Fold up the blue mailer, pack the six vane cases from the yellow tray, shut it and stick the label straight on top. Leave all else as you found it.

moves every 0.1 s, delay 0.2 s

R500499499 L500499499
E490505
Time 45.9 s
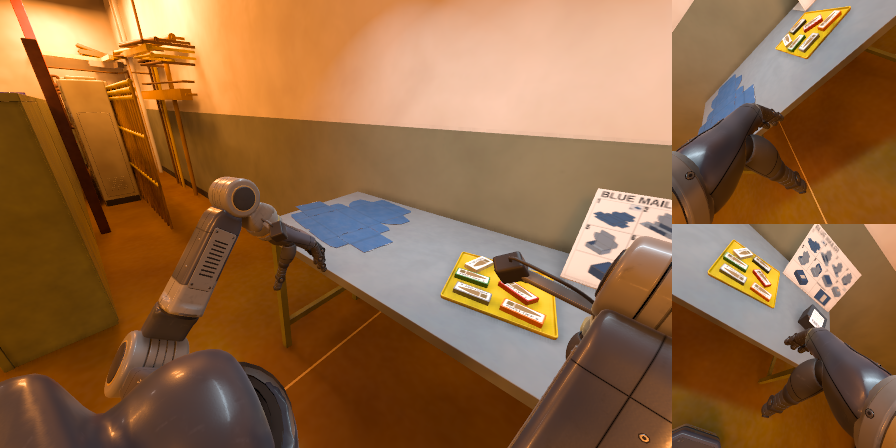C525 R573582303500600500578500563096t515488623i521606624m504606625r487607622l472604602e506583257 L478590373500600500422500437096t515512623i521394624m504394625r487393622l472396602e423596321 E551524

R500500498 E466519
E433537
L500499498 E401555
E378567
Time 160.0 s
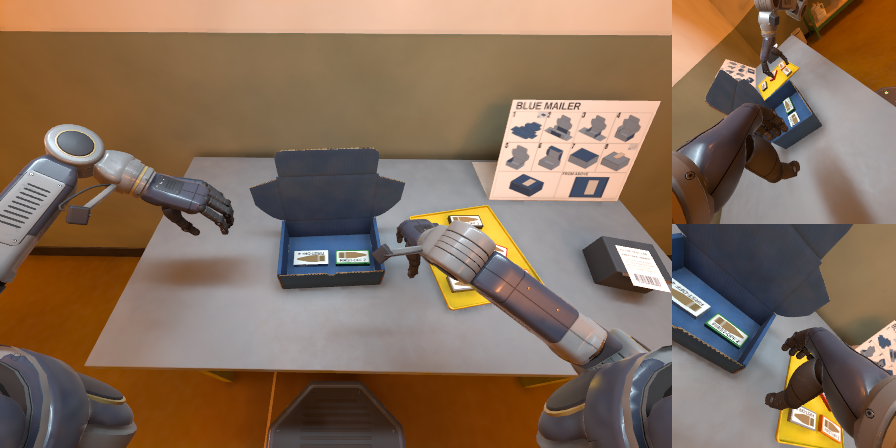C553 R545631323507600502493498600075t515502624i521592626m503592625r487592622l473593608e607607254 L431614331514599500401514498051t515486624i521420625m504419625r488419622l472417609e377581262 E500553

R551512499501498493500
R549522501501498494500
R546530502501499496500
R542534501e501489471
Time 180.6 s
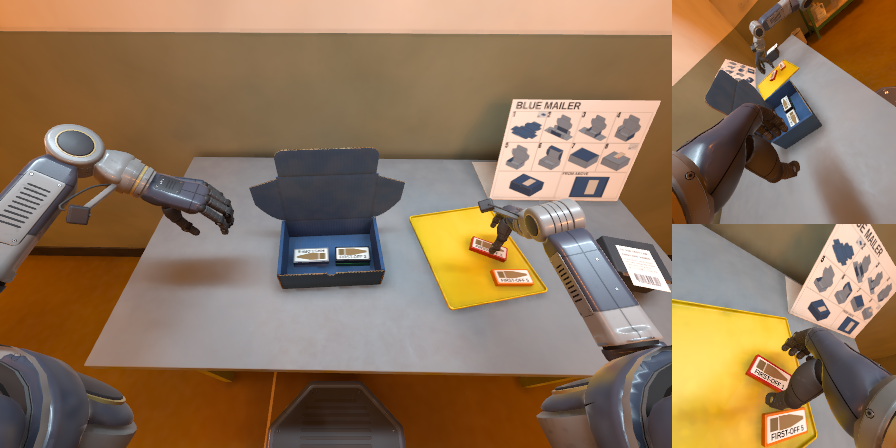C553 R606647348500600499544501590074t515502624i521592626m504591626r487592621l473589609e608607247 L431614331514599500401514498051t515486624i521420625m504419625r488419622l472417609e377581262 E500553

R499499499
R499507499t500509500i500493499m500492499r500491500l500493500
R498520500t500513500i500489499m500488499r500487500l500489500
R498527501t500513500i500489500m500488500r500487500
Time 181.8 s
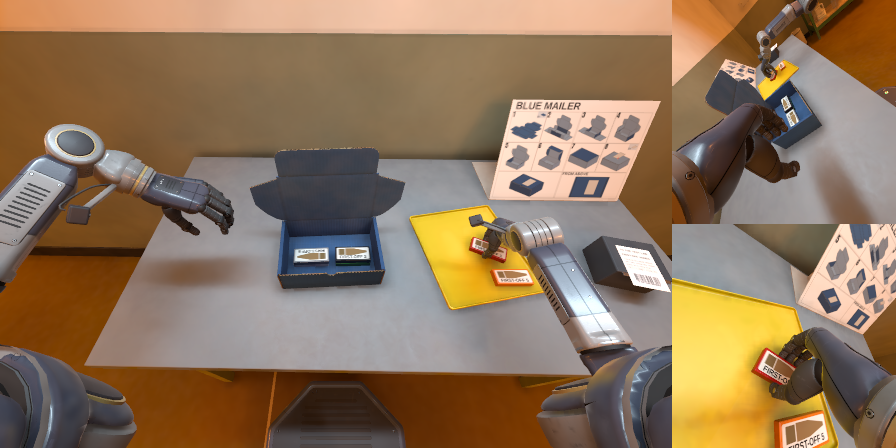C553 R605659349501600500544500590040t515518624i521574625m504574625r487573622l473572609e604612247 L431614331514599500401514498051t515486624i521420625m504419625r488419622l472417609e377581262 E500553

Rt501522495i500487498m500492499l500498500
Ri500487498
R500490499e505494502
R499472498r501497500e510489504
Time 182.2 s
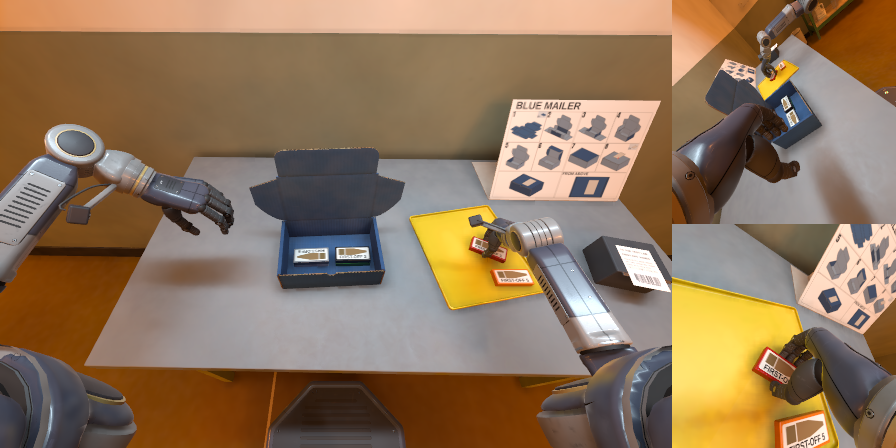C553 R605659349501600500544500590039t516520624i521573625m504573625r487573621l473570609e604612247 L431614331514599500401514498051t515486624i521420625m504419625r488419622l472417609e377581262 E500553

R493459498e512487506
R482456497500499500500e510488509
R471460496500497501500e507490511
R462466495500495500500e504492513
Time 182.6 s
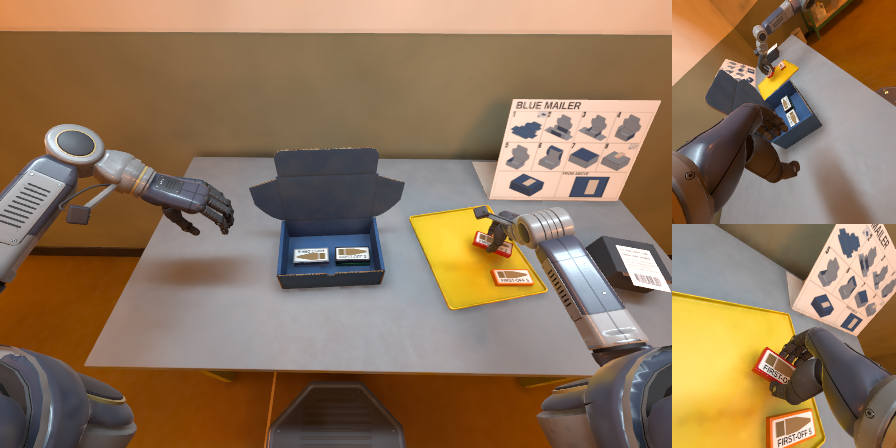C553 R603647348500600500544500590039t516519624i521573625m504573626r488573622l473570609e608607249 L431614331514599500401514498051t515486624i521420625m504419625r488419622l472417609e377581262 E500553

R455474494500493500500e501495515
R452482493500492500500e498498517
R449489492499491500500e496500518
R448494492499490500500e494501519
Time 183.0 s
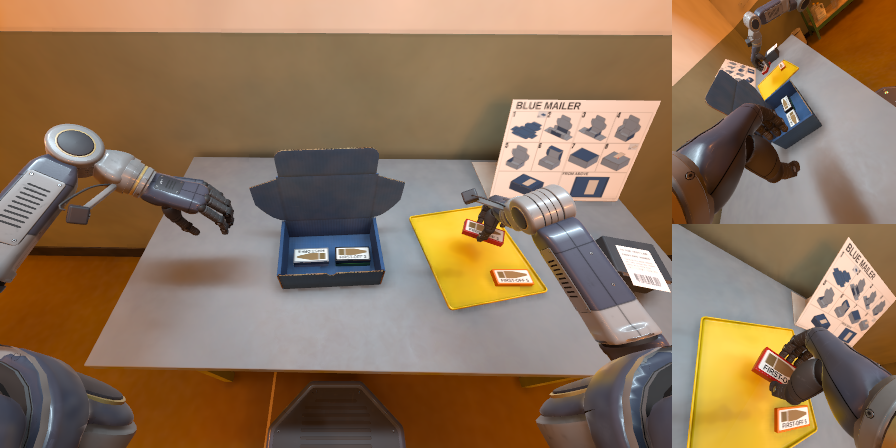C553 R585633346500600501537499593039t516519624i521573625m504573626r488573622l473570609e609605254 L431614331514599500401514498051t515486624i521420625m504419625r488419622l472417609e377581262 E500553

R448497493500490501500e492502520
R448499493500490501500e491503522
R447500493500490500500e488502526
R447500494500491500500e485501529
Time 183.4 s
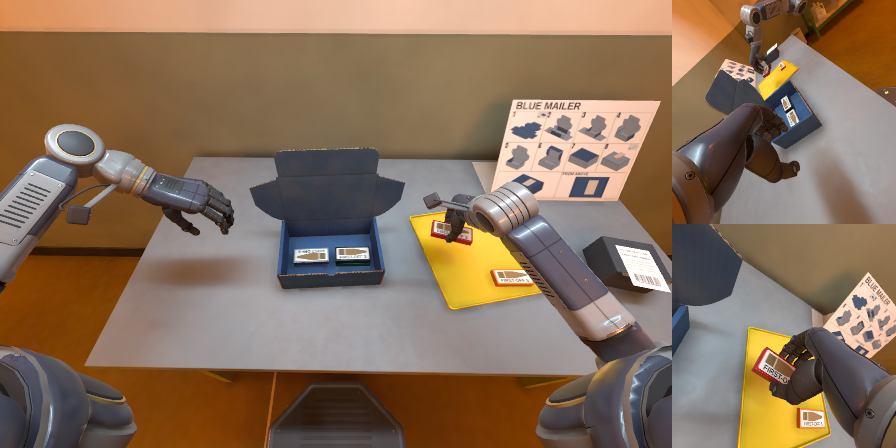C553 R562631343500600500523500597039t516519624i521573625m504573626r488573622l473570609e606606263 L431614331514599500401514498051t515486624i521420625m504419625r488419622l472417609e377581262 E500553

R448499496500493501500e482501532
R448499497500494501500e478500534
R448500497500494500500t499522495r500497499e474499535
R448500498500495500500e470498535
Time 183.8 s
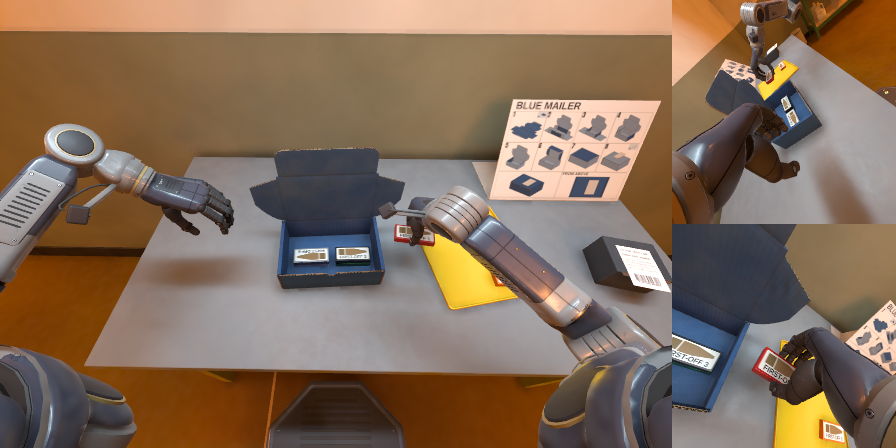C553 R539631341500600500510500599039t516519624i521573625m504573626r488573622l473570609e598606277 L431614331514599500401514498051t515486624i521420625m504419625r488419622l472417609e377581262 E500553

R448500499500496500500e467497534
R448499499500496500500e464496532
R447499498501496501500e462495528
R448500498501497501500e460493526
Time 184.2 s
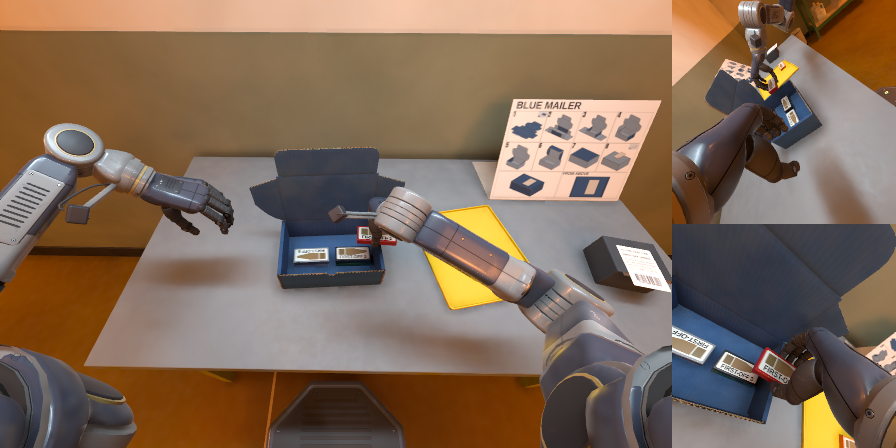C553 R516631341500600500503500600039t515519624i521573625m504573626r487573621l473570609e583605291 L431614331514599500401514498051t515486624i521420625m504419625r488419622l472417609e377581262 E500553

R448500499500497500500e459492523
R448500499500496500500e457491520
R455507499501496501500e464495512
R467521498e475502503
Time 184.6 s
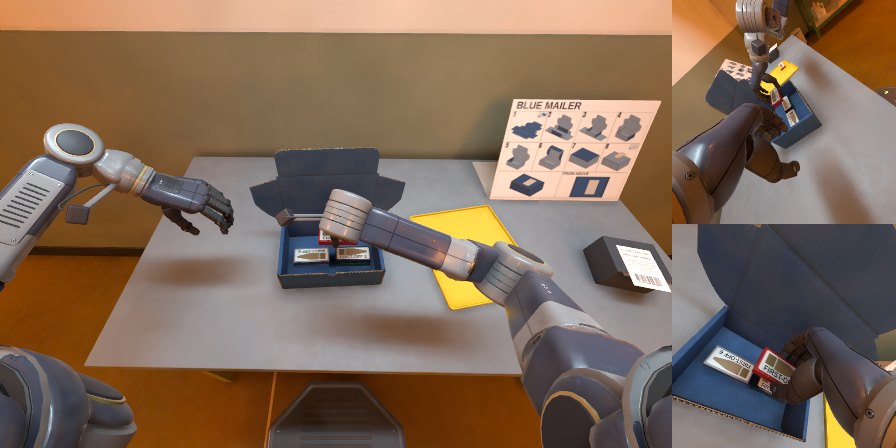C553 R492632341501600500498500600039t515519624i521573625m504573626r487573621l473570609e565602302 L431614331514599500401514498051t515486624i521420625m504419625r488419622l472417609e377581262 E500553

R481533498500499501500
R493538499
R500533499
R502522499
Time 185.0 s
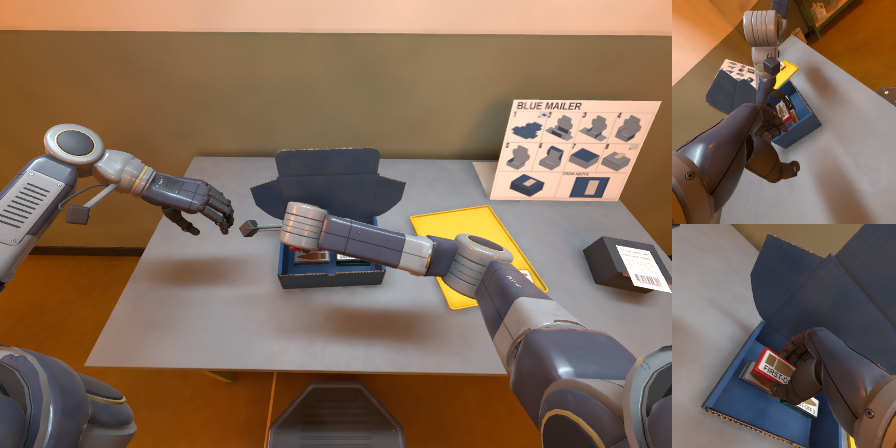C553 R479642341500600500495500600039t515519624i521573625m504573626r487573621l473570609e558605301 L432614331514599500401514498051t515486624i521420625m504419625r488419622l472417609e378581262 E500553

R502511499
R501504499
hold
hold
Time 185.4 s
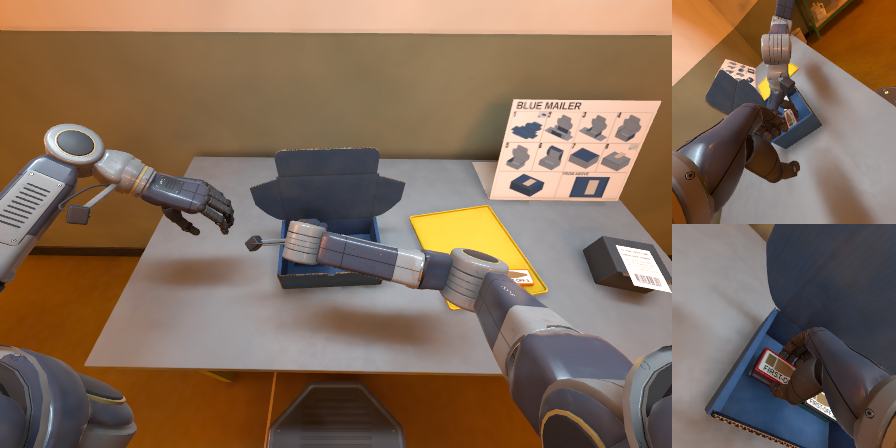C553 R479651341500600500495500600039t515519624i521573625m504573626r487573621l473570609e558607298 L432614331514599500401514498051t515486624i521420625m504419625r488419622l472417609e377581262 E500553

hold
Rt500511498i500494499m500496499r500499500
Rt500501500i500499500m500499500r500500501
Rt500499500i500502500m500502500r500502500l500502500
Rt500498500i500503500m500503500r500503500l500503500
Rt500497500i500504500m500504500r500504499l500505500
Rt500493500i500507500m500508500r500508500l500512500
Rt500486500i500514500m500515500r500515500l500516500
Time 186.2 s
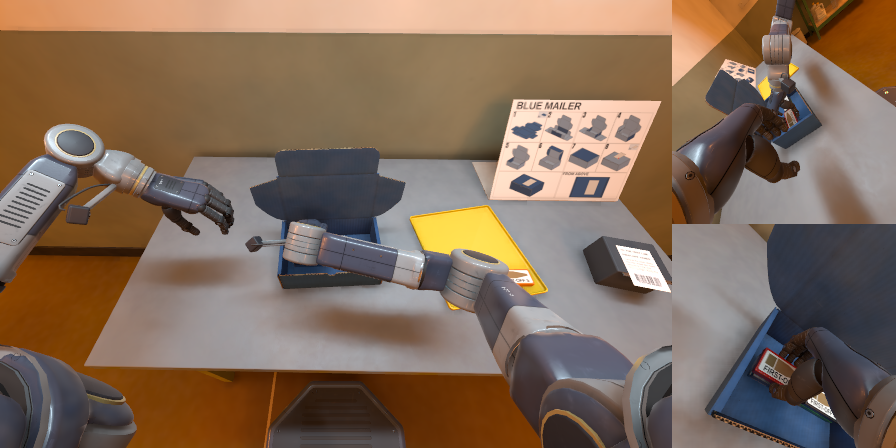C553 R479651341500600500495500600044t515517624i521576626m504575626r487575622l473572609e558607298 L432614331514599500401514498051t515486624i521420625m504419625r488419622l472417609e377581262 E500553

Ri500513500r500514500l500514500
hold
Rl501503499
Rl500503499
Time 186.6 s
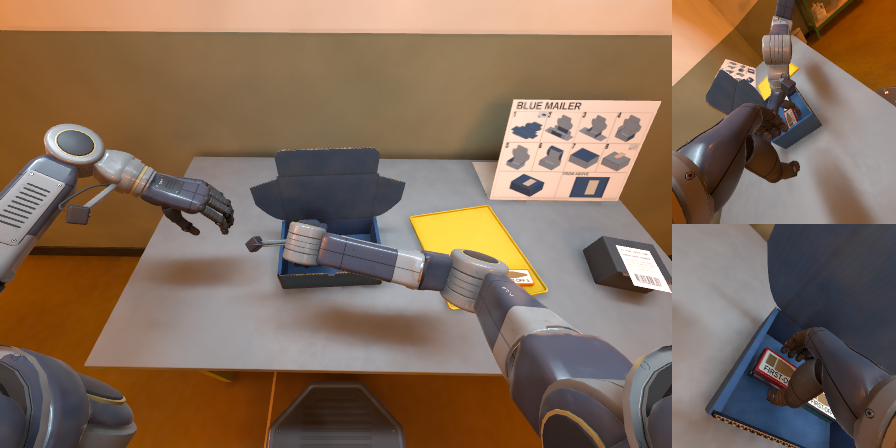C553 R479651341500600500495500600071t515504624i521590626m504590626r487590622l472590609e558607298 L432614331514599500401514498051t515486624i521420625m504419625r488419622l472417609e377581262 E500553

hold
R501498499
R501497499
R501484499
